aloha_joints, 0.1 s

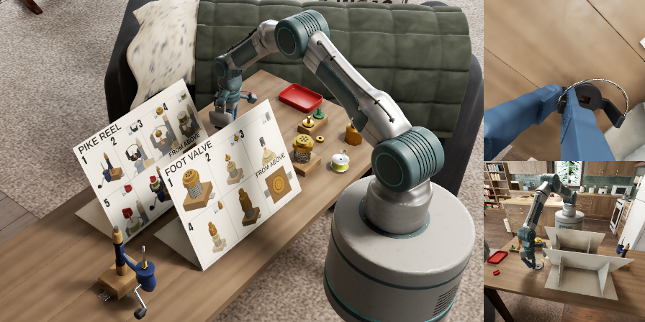R joints 7 64 72 0 44 -36, 702 -83 36, 0 0 -100, -49 87 0, 6. Torso joints 263. Base. Camera -522 1134 1410, 52 -55 -66, -70 -71 3
[0.122, 1.121, 1.252, -0.006, 0.761, -0.631, 0.06, 0.263, 0.000, 0.000, 0.000]

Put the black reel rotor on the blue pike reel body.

[0.117, 1.022, 1.293, -0.001, 0.824, -0.710, 0.00, 0.263, 0.000, 0.000, 0.000]
